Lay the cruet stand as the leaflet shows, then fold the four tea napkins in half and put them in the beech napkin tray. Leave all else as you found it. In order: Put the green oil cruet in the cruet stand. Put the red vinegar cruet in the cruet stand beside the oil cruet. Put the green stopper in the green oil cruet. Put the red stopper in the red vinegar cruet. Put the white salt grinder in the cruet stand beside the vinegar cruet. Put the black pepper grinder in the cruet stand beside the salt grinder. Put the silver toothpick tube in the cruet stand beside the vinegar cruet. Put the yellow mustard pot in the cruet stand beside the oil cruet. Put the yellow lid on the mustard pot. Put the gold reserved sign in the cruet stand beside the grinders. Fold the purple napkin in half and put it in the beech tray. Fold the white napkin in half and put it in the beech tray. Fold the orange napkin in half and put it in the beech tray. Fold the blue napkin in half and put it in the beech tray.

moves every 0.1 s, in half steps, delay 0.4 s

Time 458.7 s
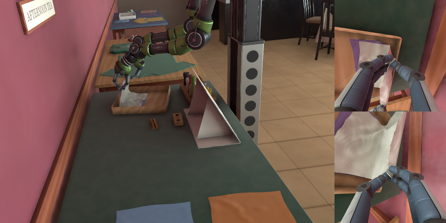C525 R432654711442562447438424479000t500496645i512505647m488503647e535582722 L427651659477597502403477503000t500506645i512499647m488497648e533579622

R502500499
R502500499
hold
hold
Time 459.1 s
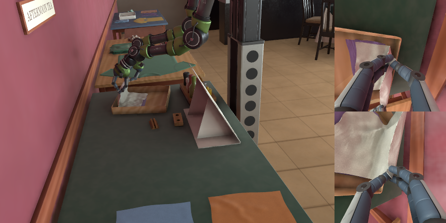C525 R430656711442562447438424479000t500496645i512505647m488503647e533582723 L426653659477597502403477503000t500506645i512499647m488497648e531578623

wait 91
R506500500 L505500497
R511500499 L509502498
R518502497500502500500 L513504498
R522504496 L518504497
R528506496501504498500 L524506497
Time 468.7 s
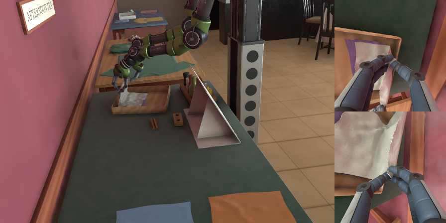C525 R430656711442562447438424479000t500496645i512505647m488503647e533582723 L426653659477597502403477503000t500506645i512499647m488497648e531578623

R532508497499504496500 L528510498
R537510496500504494500 L530514498
R538512497500506494500 L530514498500502500500
R537514496500506492500 L532516499501502498500
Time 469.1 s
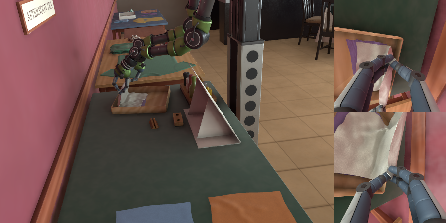C525 R433657711441562448438425480000t500496645i512505647m488503647e536582722 L428654659477597502403477503000t500506645i512499647m488497648e533579622

R537516496501508490500 L532518499
R535516496501508490500 L530520498501502498500
R535516496501510488500 L530522498499502498500
R535518496501510488500 L528524496499504496500
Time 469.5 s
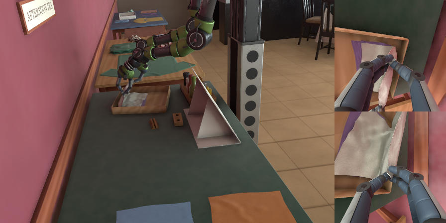C525 R438659710442564449435426481000t500496645i512505647m488503647e539583722 L432656659477597502403477503000t500506645i512499647m488497648e535580621

R532518497502510486500 L528524498
R528520496503510484500 L526526497499504496500
R526522495503512484500 L525528499499502496500
R524524495503512484500 L523530499499502496500
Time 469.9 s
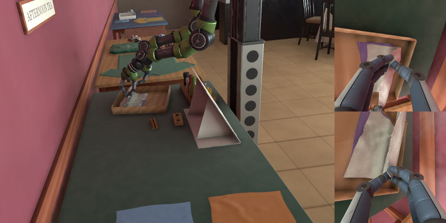C525 R443662710444568453430431484000t500496645i512505647m488503647e543583721 L436659659479598502402479504000t500506645i512499647m488497648e538580620

R522526496505510485500 L521532498499502496500
R520526497504508487500 L520532497499502496500
R518526497503508488500 L517534499499504496500
R515524498503508490500 L515530500499502496500
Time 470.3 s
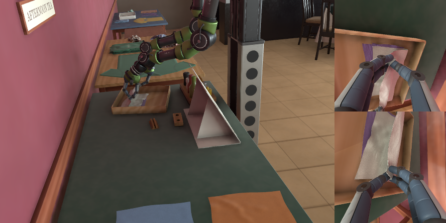C525 R448665709447573457423437488000t500496645i512505647m488503647e544583721 L440664659481598502402481506000t500506645i512499647m488497648e540581620

R513522498502506492500 L513528500499502496500
R509516498502504494500 L510520501
R507512498502504494500 L506516500501502498500
hold
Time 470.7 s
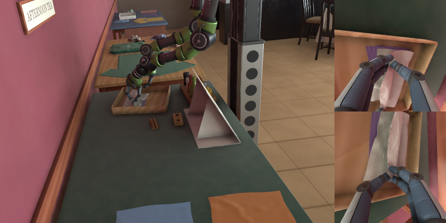C525 R451670709451578461418443491000t500496645i512505647m488503647e543583721 L443669658484599501402483507000t500506645i512499647m488497648e539581620

hold
hold
hold
hold
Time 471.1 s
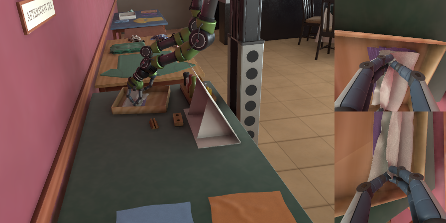C525 R452673709452580463416446493000t500496645i512505647m488503647e542583721 L444673659485599501401485508000t500506645i512499647m488497648e538580621

hold
hold
L502500499
hold
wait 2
